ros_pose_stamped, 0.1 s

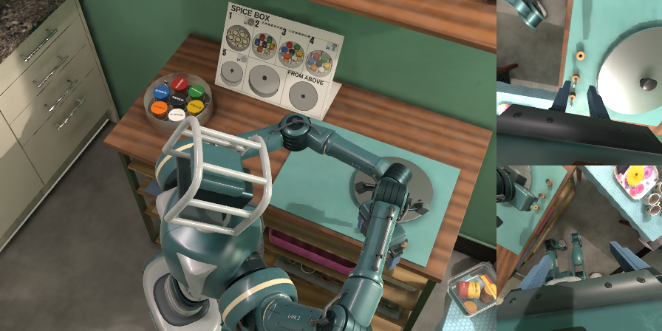R 351 -226 1132, 0 0 -100, 0 -100 0, 110. L 507 -81 903, -1 0 -100, 81 58 0, 32. Base. Camera -147 -690 2348, 22 54 -81, 90 -43 -4
right_pose: {position: {x: 0.3507, y: -0.2256, z: 1.1319}, orientation: {x: 1.000, y: -0.001, z: 0.001, w: 0.000}}
right_gripper: {position: 0.1100}
left_pose: {position: {x: 0.5070, y: -0.0814, z: 0.9031}, orientation: {x: -0.456, y: -0.890, z: 0.001, w: 0.003}}
left_gripper: {position: 0.0325}
base: {forward: 0.0000, left: 0.0000, turn_left: 0.000}

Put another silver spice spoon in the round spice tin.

right_pose: {position: {x: 0.3507, y: -0.2253, z: 1.1319}, orientation: {x: 1.000, y: -0.001, z: 0.000, w: 0.000}}
left_pose: {position: {x: 0.5116, y: -0.0933, z: 0.8911}, orientation: {x: -0.452, y: -0.892, z: 0.001, w: -0.001}}
left_gripper: {position: 0.0285}
